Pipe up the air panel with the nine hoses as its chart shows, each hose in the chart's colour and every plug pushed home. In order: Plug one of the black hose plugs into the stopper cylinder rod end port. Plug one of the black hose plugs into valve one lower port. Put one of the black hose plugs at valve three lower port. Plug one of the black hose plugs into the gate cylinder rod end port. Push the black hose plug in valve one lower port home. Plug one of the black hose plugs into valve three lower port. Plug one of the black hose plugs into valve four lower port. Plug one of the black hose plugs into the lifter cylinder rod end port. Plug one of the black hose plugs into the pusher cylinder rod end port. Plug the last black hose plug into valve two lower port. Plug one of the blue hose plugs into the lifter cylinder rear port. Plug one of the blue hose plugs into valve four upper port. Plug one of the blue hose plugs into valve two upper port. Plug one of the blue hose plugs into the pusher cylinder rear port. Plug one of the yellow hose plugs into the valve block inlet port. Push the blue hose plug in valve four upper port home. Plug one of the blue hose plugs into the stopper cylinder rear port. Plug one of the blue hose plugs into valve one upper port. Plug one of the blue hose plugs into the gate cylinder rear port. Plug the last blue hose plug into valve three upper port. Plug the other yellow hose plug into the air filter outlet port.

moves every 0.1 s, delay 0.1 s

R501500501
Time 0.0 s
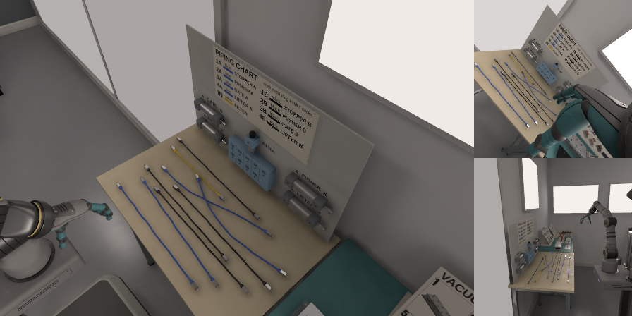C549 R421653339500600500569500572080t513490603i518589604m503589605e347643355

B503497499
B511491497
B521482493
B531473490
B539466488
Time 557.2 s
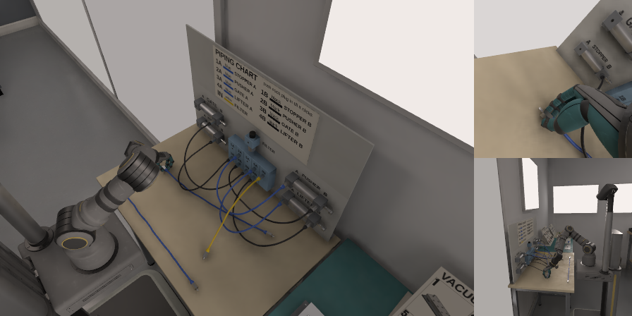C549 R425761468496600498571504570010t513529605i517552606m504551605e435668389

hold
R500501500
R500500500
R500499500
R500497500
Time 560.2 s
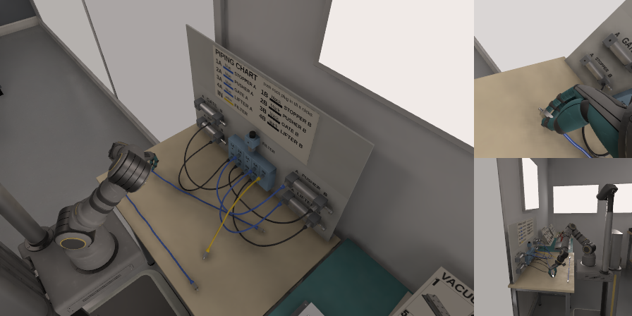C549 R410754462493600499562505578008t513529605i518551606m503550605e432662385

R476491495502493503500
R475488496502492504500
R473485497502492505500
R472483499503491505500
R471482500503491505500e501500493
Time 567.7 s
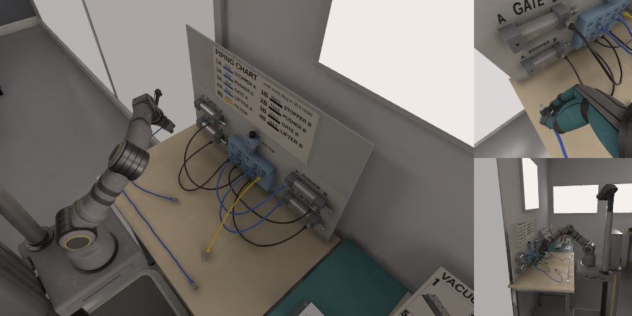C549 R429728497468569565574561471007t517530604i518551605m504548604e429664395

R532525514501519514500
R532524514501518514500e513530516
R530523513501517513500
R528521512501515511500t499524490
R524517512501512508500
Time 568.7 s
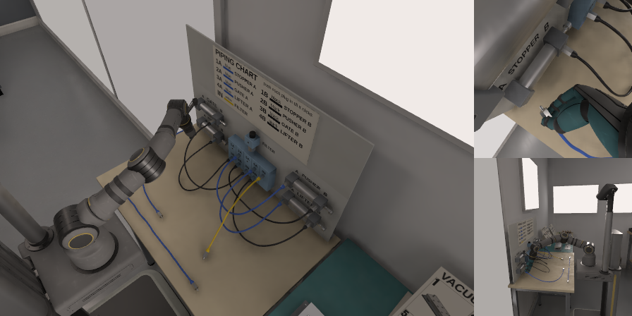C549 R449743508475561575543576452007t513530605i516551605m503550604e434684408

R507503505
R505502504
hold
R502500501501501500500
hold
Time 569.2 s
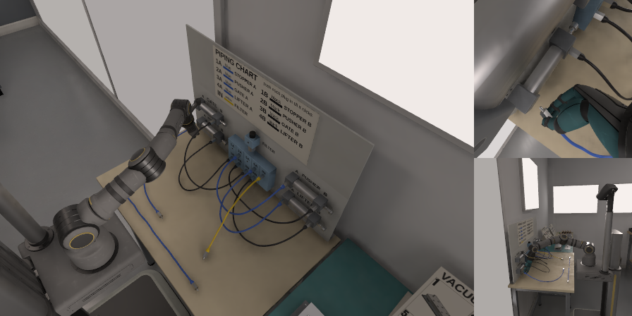C549 R451744510475561575543576452007t512530604i516551605m503550605e433686410

hold
R501499499500500500500
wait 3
R500499500t500521491i501486495
R501499501t499518492i501487495m500494497
R502499502t499517493i501488496m500494498
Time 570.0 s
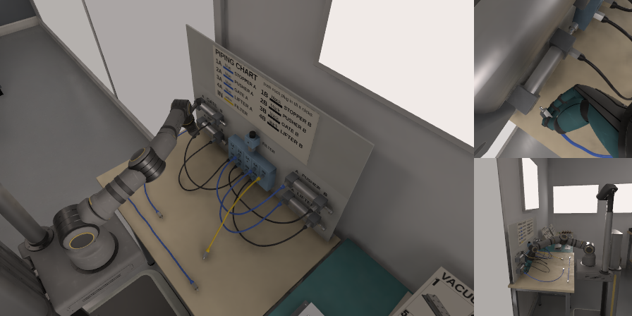C549 R451744510476561575543577452008t512530605i517551605m503550605e433687410

R503499503t499516494i500489496m501495498
R504499503i500491497
R504499504t501516494
R504500503t502515495m500494498
R504500503i500492498
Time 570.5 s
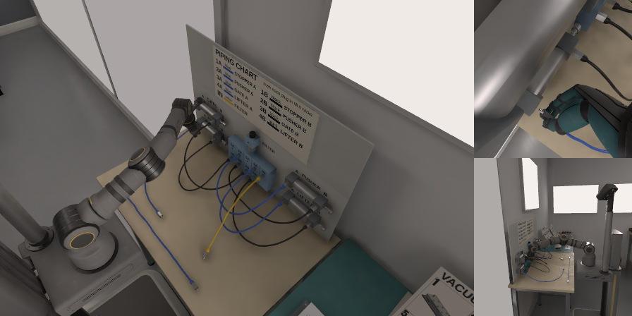C549 R452744512476561575542577452008t510529604i518550605m504551605e432688412

R504499502
R503498501
R503498500
R503497498
R502497497t504515495i499493497
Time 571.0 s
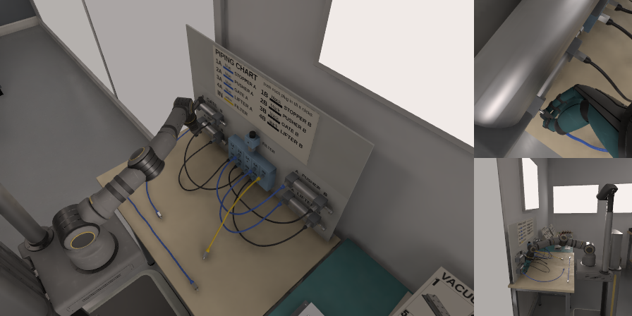C549 R453744512475561575542577452008t510529604i518549606m504552605e432689413

R502496497
R502496497
hold
R502497498
R502498498t505515495
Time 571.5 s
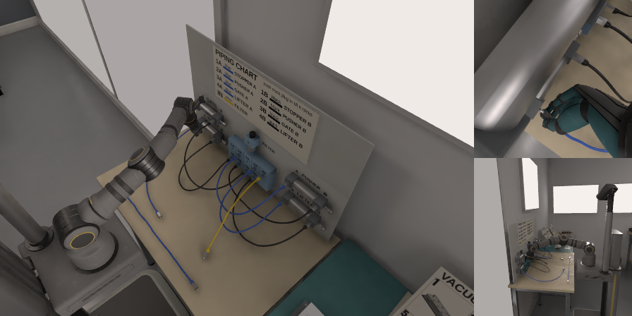C549 R454743511476561575543577452009t511529604i518550605m504551605e432688412

R502498498
hold
hold
hold
hold
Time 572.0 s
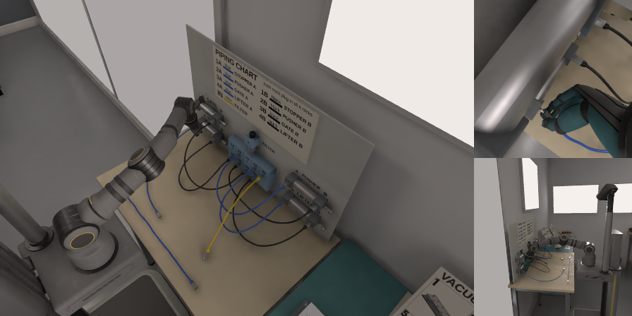C549 R454742511476561575543577452009t512529605i518550605m504551605e432688412

R500500499t505521492i499489496m500492497
R498501498t505522491i499488495m500492496
R497503498t505523491i499487495m500491496
R496505498
R496506499
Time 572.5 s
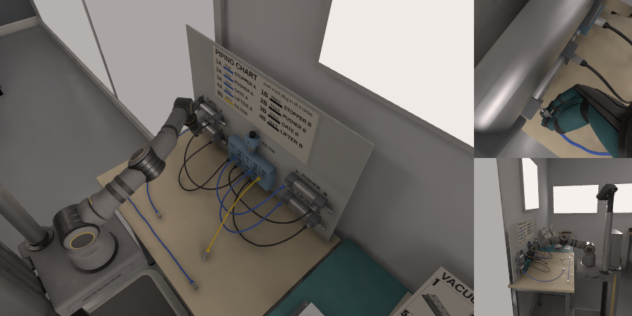C549 R453743511476561575543577452008t513530605i518550605m503550605e433687411

R497506500i499486495m500493497
hold
hold
hold
R500500500
hold
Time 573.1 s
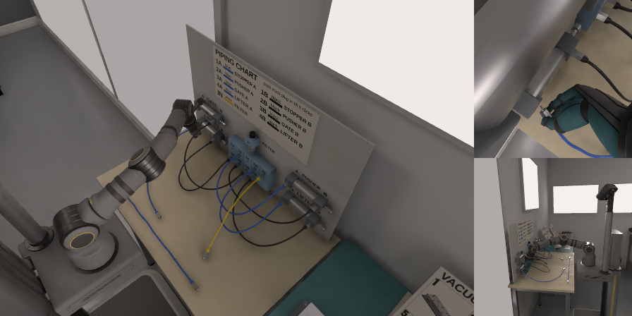C549 R453745511476561575543577452007t514530605i518551606m503550605e433688411

hold
hold
R500498500
R500497501t502522491i499485494m501493497
R499496501
R499496501
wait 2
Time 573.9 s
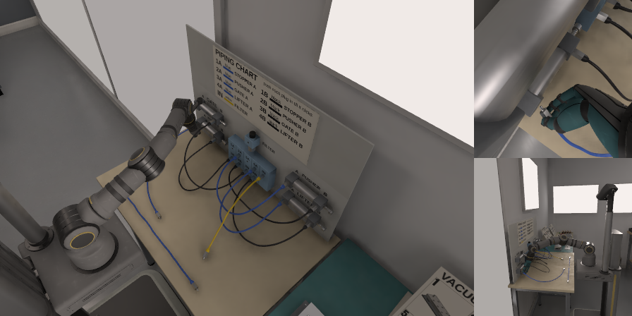C549 R452744511476561575543577452007t514530605i518551606m503550605e432688412

hold
hold
R501500500t501521491i499486494
R501501500
R501501501
R502501501
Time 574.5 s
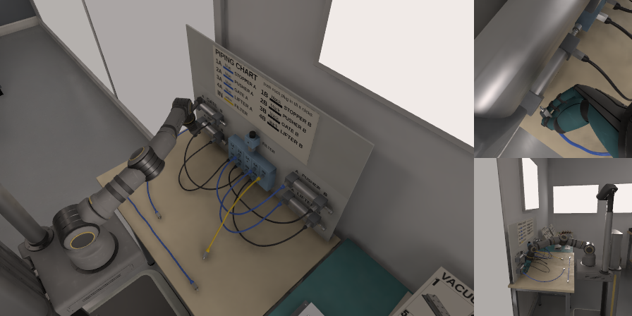C549 R452744512476561575543577452008t513530605i518550605m503550605e432688412

R503500502t501520491i499487495m500494497
R503499502t501520492
hold
Rt502520492i498488495
R501499500
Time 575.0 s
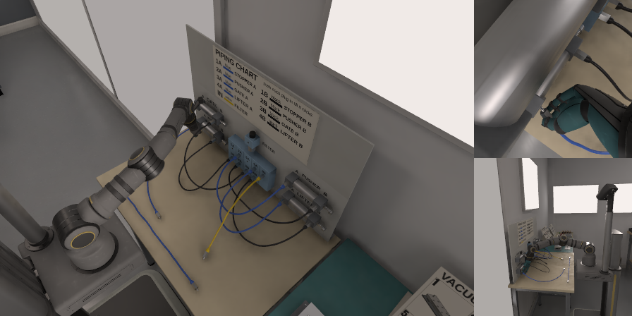C549 R453744512476561575542577452008t513530605i519550605m503550605e431689413

hold
hold
R502499500t502518493i500488496m501494498
Rt502517494i500489497
Rt502516494m501495498
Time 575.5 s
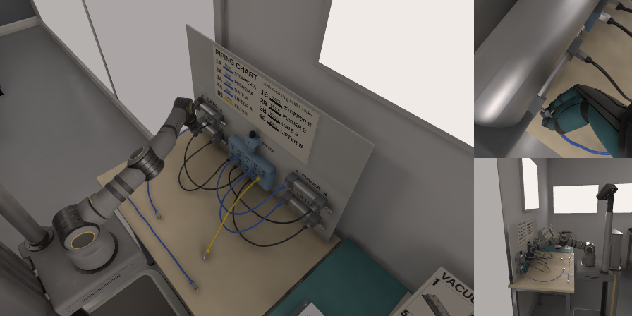C549 R453744513476561575542577452008t512530604i517551605m503550605e431689413

R502498499i500489496
R503498498
R503497497t502515495i500490496
hold
R503497497
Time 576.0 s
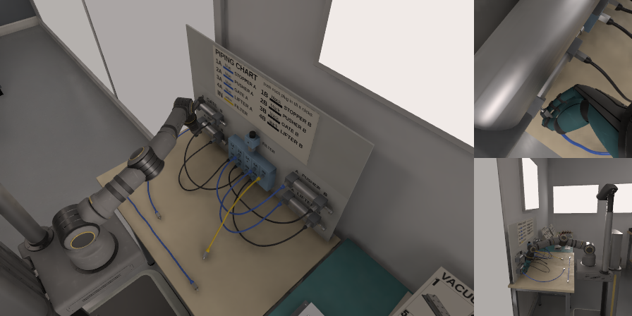C549 R453744512475561575542577452008t512530605i518551606m503551605e432689413

R503496497e503502497
R504496497
hold
hold
hold
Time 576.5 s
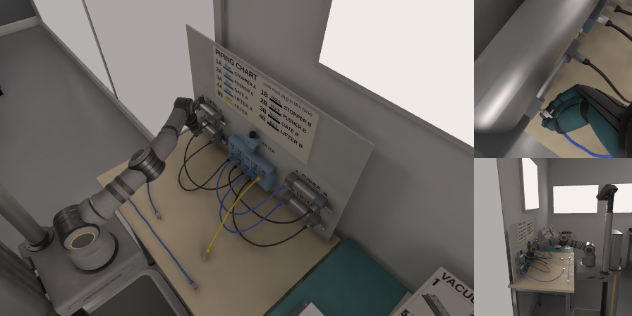C549 R454744512475561575542577452008t512529605i518551606m503550605e432689412

hold
R503497499t503514495i499491497
R503497498m500495498
R504496498t503513495i499492497
hold
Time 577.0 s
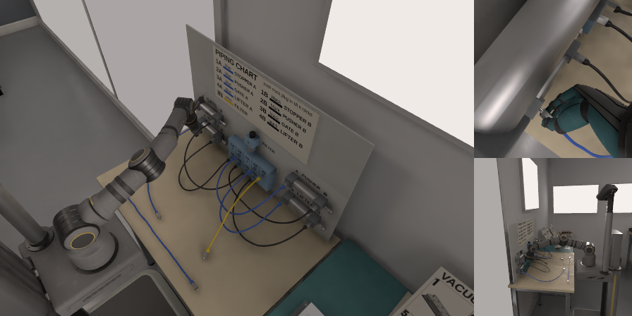C549 R454743511475561575542577452008t512529605i518551606m503550605e432689412

R504496498t503513496m500496499
R504496498
R505496498
hold
R504497498
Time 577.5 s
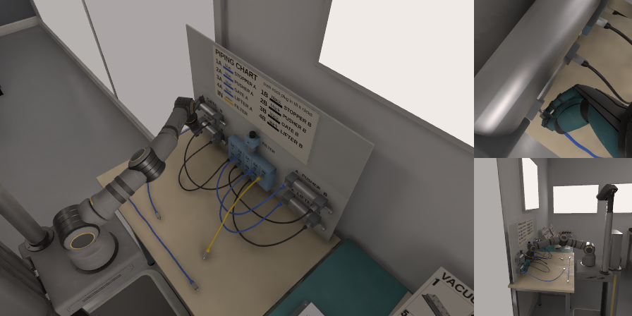C549 R454743511475561575543577452009t512529605i518551606m503550605e432689412

hold
hold
hold
Rt503514495i499490497m501495498
R503498498t503517494i499488496m501494498
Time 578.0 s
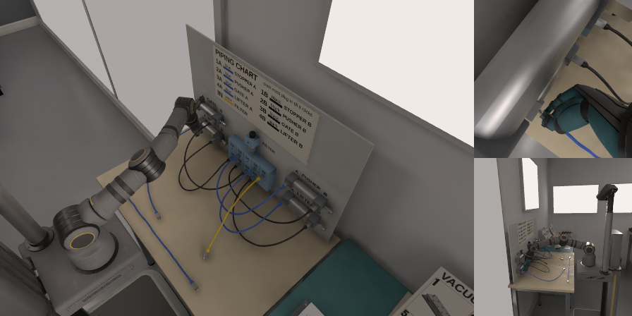C549 R455742511475561575543577452009t512529605i518551606m503551605e433689412

hold
hold
hold
R503498500t504521492i500486495m501493497
R504497501t505530485i499480491m501490495
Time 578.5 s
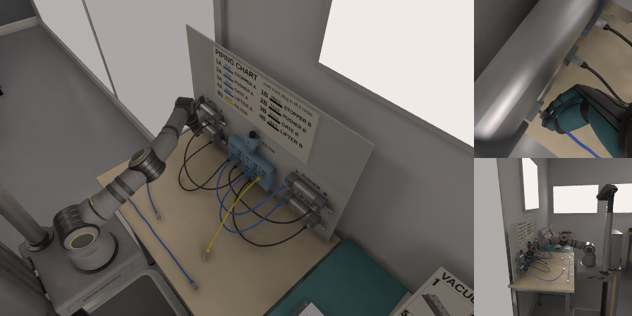C549 R455742511475561575543577452008t512529605i518551606m503550605e433689412

Rt506531484i499479490m501489495
R505497502
R505497502
R505497503
R505498502
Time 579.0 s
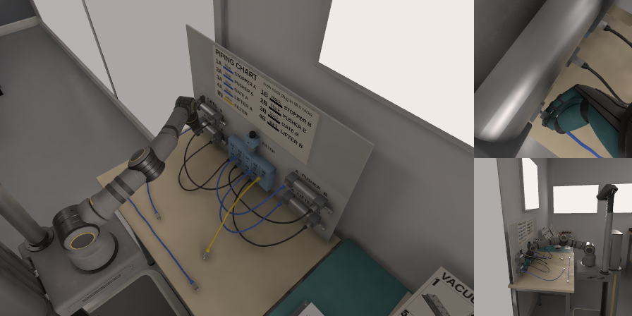C549 R455742511475561575542576452007t512530604i517551606m504551605e432689412

hold
hold
hold
R504499502t508533482i500477489m500487494
R505499503t508533481i500476488
R505499504
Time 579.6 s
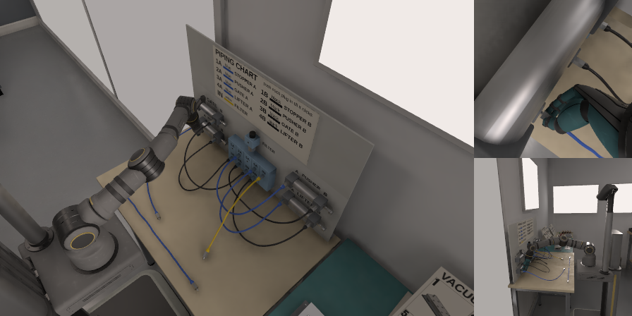C549 R455742511475561575542576452007t511531604i517551606m504551605e432690413

R506498504i500476488
hold
R505498503
R505498504
R505498504
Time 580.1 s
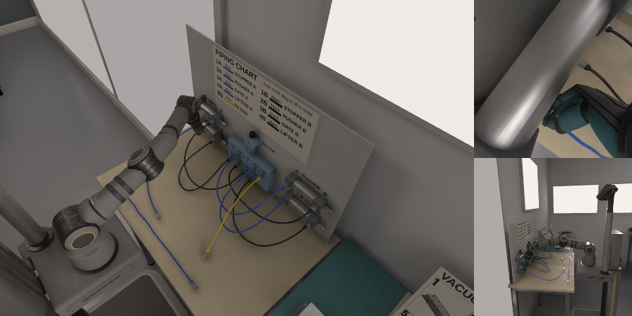C549 R456742512475561575542576451007t512531604i518551606m503551605e431691414

R505498504
hold
Rt506533481m501487494
hold
hold
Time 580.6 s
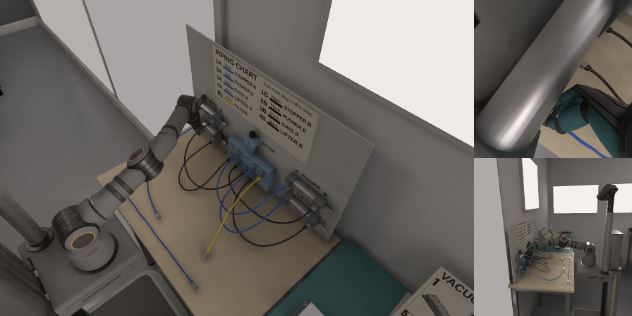C549 R456742512475562575542576451007t511531604i518551606m504551605e430692415

R504499502
R503499501
R501500499
R501500498
R500500497
R499500497
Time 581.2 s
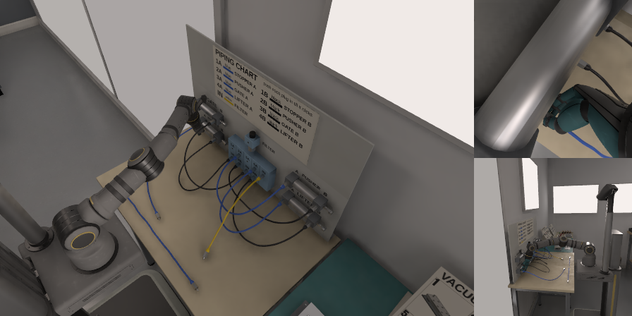C549 R456742512475561575542577452007t511531604i518551606m505551605e432690413

hold
hold
hold
hold
Rt503526487i498482492m499490496
R501499498t501509497i499494498m499497499
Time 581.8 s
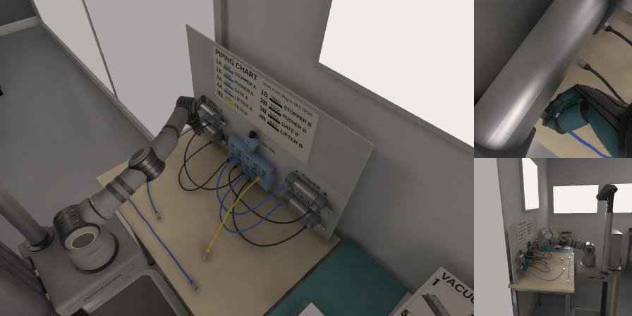C549 R456742512476561575542577452007t512531604i518551606m505551605e432690413

R500497495t500499500i501500500m500501500
R498495491t501499500i501501500
R497493488t500499500i501502500m501502500
R497493487t500499500i500502500m501502500
R498496491t500494500i501505500m500505500
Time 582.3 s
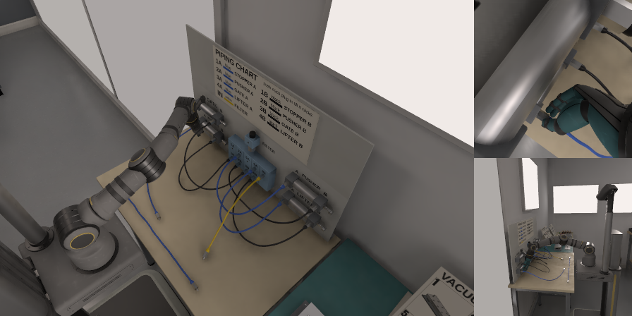C549 R455741509476561575543577452011t512529604i518553606m505553606e433688411

Ri500503500m499503500
Rm498501500
Rt501498500
hold
hold
R499498497
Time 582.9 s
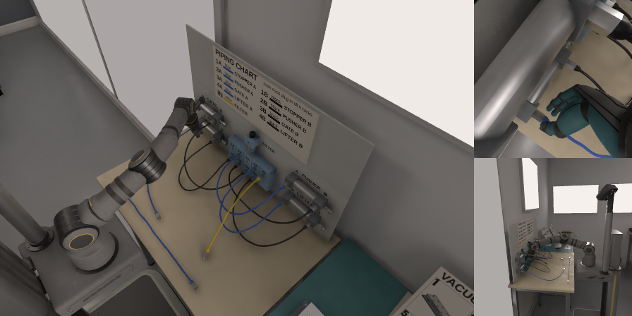C549 R455740508476561575542577452020t512523604i518556606m504556606e434686408

R498496495
R496492492
R494489488
R489486484499502501500
R483483481497504502500
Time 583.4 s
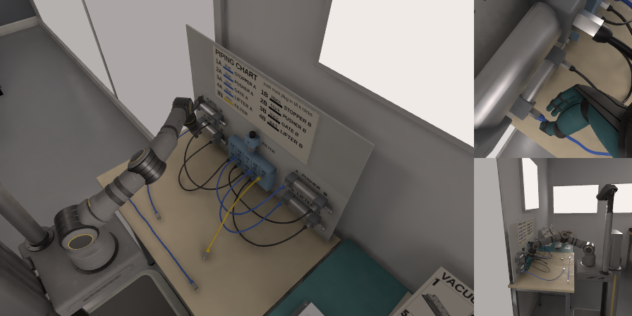C549 R454738505476561575543577452020t513523604i518556606m504556606e435683406

R475482479495508503500e497477486
R469481478493512504500
R464480478491515505500
R460480478489517505500
R459481477488518505500
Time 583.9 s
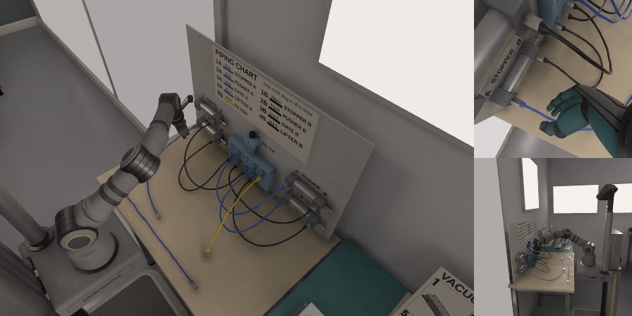C549 R443731497483566573531574441020t513523604i518556606m504556606e433673400

R460483475488519506500e469467500
R466486472488519506500e458461499
R474488469489519506500e451460498
R484490466489519506500e453465496
R491492463489520506500e457472494
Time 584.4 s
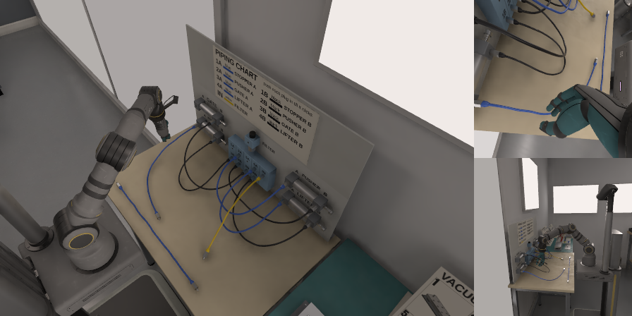C549 R429726484497577563506563423020t513523604i518556606m504556606e417657399

R496494460489520506500e462478493
R498495459489520506500e465482493
R499496458489519506500e467485494
R499497458489519506500e469488495
R499498458489519506500e471491496
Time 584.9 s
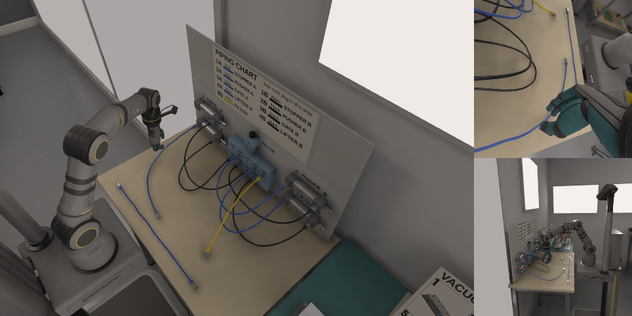C549 R428724468507586550480550416020t513523604i518556606m504556606e402649396

R500498458489520506500e472493498
R500500458489520506500e473495500
R500502457489520506500e475497501
R500507456489519506500e477498502
R500513454489519506500e480500503
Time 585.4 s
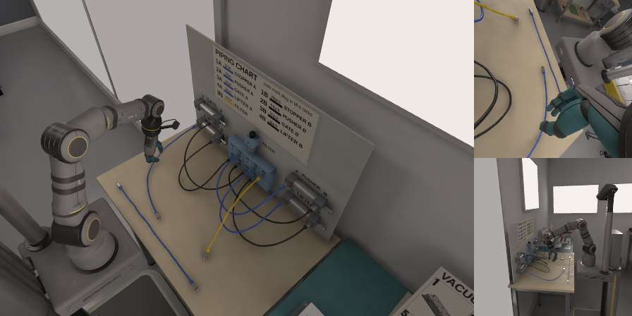C549 R427725450511593534454535419020t513523604i518556606m504556606e392647395

R500521452489519506500e485501505
R500526450489519506500e489502506
R500530449489519506500
R500531450489518505500e497504509
R500531452489518505500
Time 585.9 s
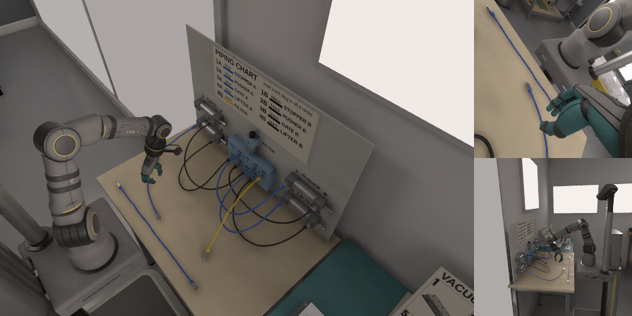C549 R427734432510598519433521428020t513523604i518556606m504556606e388647397

R500531455490516505500
R500530462491514504500
R500529469492512504500
R499527477494509503500
R499523483496507502500
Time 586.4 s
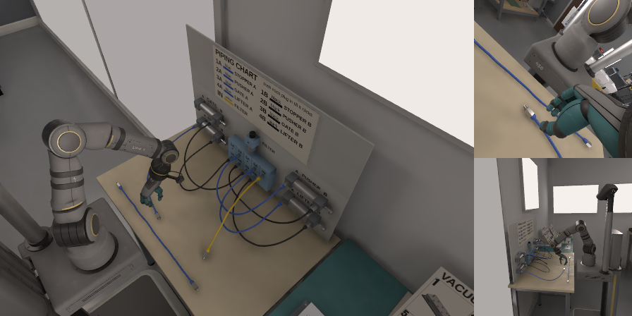C549 R427747416506600505419508442020t513523604i518556606m504556606e389650402

R499517489497505501500
R500512492
hold
hold
hold
